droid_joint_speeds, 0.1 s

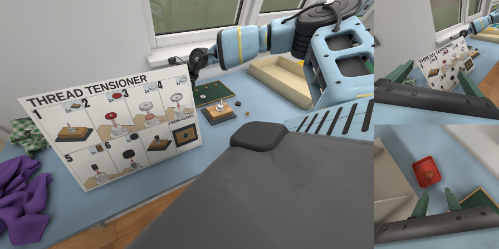R joints -26 122 41 96 -58 36 -30, 605 -328 835, 38 41 -83, 73 -69 0, 41. L joints 89 57 -15 143 -97 64 3, 422 147 1109, 58 -76 -28, -80 -47 -38, 110. Torso joints 306. Base. Head -42 50. Camera 202 -52 1202, 48 -43 -76, -67 -74 0

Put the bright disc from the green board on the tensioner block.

[0.54, -0.19, -0.56, 0.36, -0.67, -0.20, 1.11, 0.63, 0.03, -0.01, -0.01, -0.01, 0.00, 0.01, 0.01, 0.00, -0.004, 0.000, 0.000, 0.00, 0.00, 0.00]
